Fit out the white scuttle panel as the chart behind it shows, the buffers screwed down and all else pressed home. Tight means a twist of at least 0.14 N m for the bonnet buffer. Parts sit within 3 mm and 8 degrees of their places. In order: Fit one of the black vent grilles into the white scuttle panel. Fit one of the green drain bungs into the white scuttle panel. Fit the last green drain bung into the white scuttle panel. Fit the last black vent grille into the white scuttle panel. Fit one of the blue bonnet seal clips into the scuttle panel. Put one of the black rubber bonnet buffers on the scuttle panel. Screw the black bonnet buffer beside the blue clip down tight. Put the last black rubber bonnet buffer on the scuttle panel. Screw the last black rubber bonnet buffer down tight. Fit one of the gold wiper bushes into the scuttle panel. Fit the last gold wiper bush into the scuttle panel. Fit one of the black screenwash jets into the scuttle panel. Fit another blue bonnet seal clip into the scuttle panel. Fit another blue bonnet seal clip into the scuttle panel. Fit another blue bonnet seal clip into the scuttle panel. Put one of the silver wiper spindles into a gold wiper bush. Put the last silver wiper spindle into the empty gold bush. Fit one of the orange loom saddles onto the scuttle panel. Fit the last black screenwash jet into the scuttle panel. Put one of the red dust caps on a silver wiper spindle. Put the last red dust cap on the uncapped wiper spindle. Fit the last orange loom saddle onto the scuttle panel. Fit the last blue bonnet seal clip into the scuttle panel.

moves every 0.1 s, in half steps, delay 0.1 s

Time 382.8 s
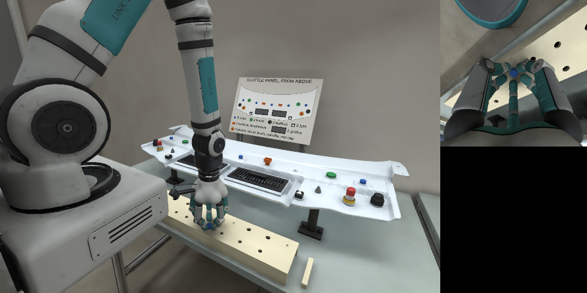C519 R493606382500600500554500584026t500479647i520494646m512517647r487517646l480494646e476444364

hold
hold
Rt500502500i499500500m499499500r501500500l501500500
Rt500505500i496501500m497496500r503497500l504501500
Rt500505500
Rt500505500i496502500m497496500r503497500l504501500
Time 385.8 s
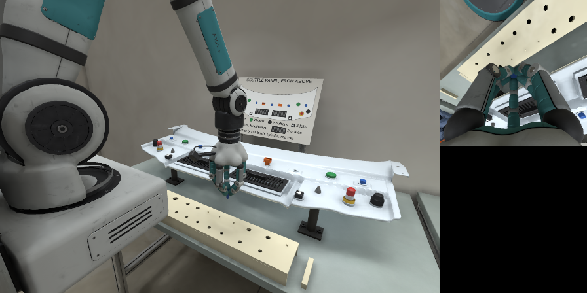C519 R510575388500600500554500584011t500487647i513496646m508511647r492512646l487496646e464433346

R581446537
R587458542
R590470548
R591480550
R589490552
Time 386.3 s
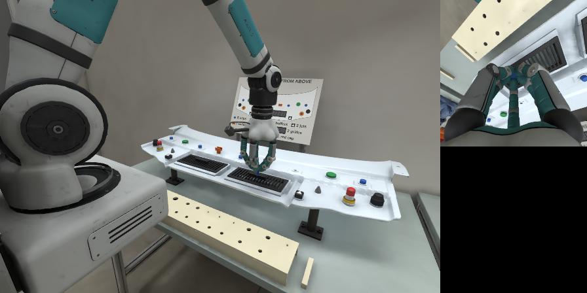C519 R534565401500600500554500584011t500487647i512496646m508511647r492512646l487496646e473437351

R590494554
R587494553
R582494550i488504492m490486490l514504491
R571494544
R558496535
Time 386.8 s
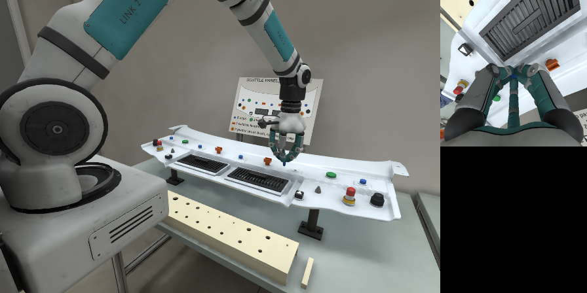C519 R558563415499600500554501584011t500487647i511497645m508511647r492512646l487496646e488450361

R543498524i489504494m489486490
R531498517
R519498512
R512500507
R509502504501500498500
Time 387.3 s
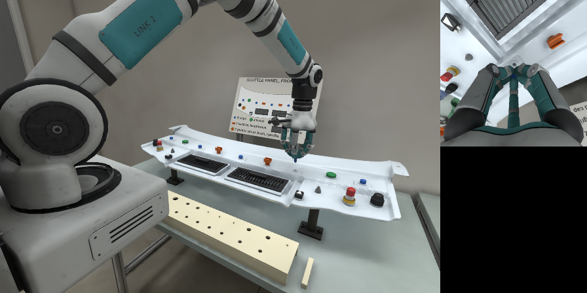C519 R566563420500600500554500584011t500487647i511497645m508511647r492512646l487496646e493456365

R509504504
R507504502
R504506501
Ri490503495
R500500498
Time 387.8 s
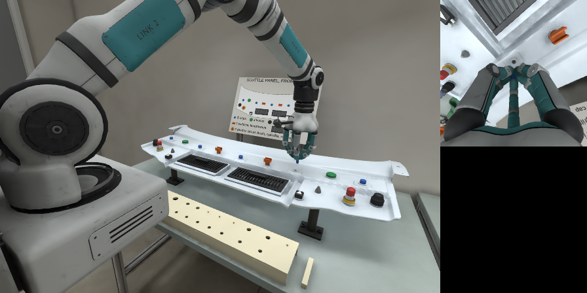C519 R568565421501600500554499584011t500487647i512497645m508511647r492512646l487496646e494457365

hold
hold
hold
hold
R498498499t500510494i492502495m490488491r507488492l511504493
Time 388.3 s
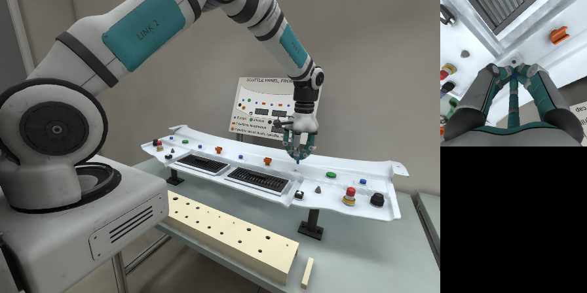C519 R568565421501600500554499584011t500487647i512497646m508511647r492512646l487496646e494457365

Rt500509496i494502497m492490493r505490494l509503495
hold
R498498499r506490494
Rt500509495i494501497
R498500499500500502500t500506497i494502496m496494496r505495497l506502497
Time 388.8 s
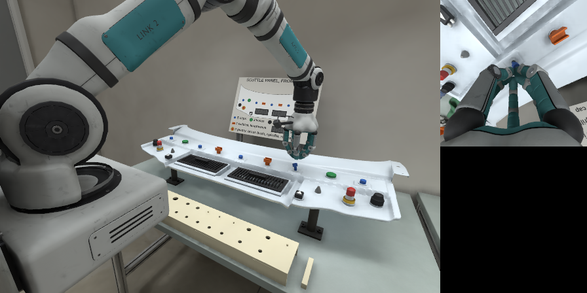C519 R568565421501600500554499584004t500490646i510497645m505508645r493508645l490497644e494457365

R498508499505500503500t500500501i501499501m501501501r499502502l497499502
R500512498507500502500t500504501i498500502m499498502r501499502l501500503
R500506498t500505500m499497501r502498501l502501501
Rt500507499i495501500m497495500r504496500l505501500
Ri492502501m496493501r505494501l507502501
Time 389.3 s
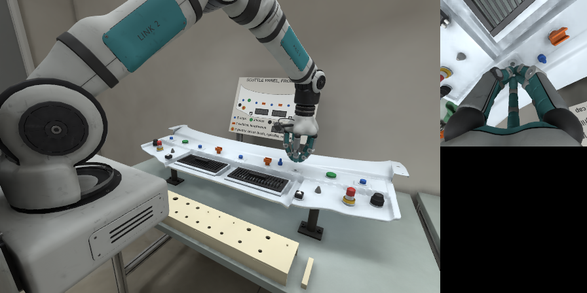C519 R568567421499600503554498584006t500490649i511497648m506509648r493510648l489497648e495458365

R496498501500502500500t500500498i496501500m498496500r502498498l502500499
R491498506500506500500t500496497i502499497m502502496r499501497l498499498
R486498518498512500500t500492499i506498496m506507498r497504497l495498497
R477498531498522499500t500492498i509497497m506508496r496507498l492498498
R469500541498528499500t500492499i509497499m506507498r496507499l492498499
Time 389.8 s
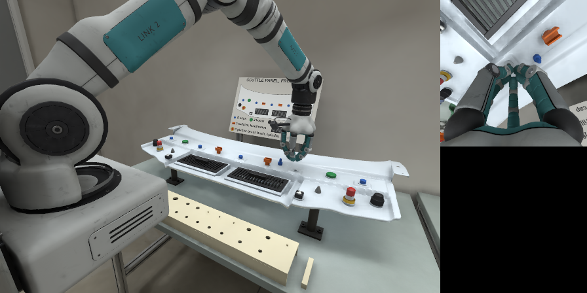C519 R565567425499600502562499579016t500483648i514495647m509513648r491512647l486495646e494458367

R467498543498528500500i506498500m503504499l494498500
R472498538498526500500r498503500
R480500526498520499500
R485502516498512500500
R492504508500506500500
